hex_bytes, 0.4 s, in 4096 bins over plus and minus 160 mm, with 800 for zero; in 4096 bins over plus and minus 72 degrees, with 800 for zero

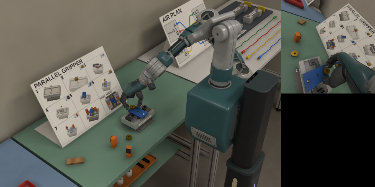R -40 1085 1406, 1 100 1, -100 1 1, 34, tips 14 22 125, 24 71 125, 6 71 126, -10 41 65, -22 40 58. Base. Camera 1162, 0 59 81, 100 0 0

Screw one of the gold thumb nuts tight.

7F37FF8007ED7F45B0A7480B80F8038008008008008008008007F280B80C7FE80E800800800
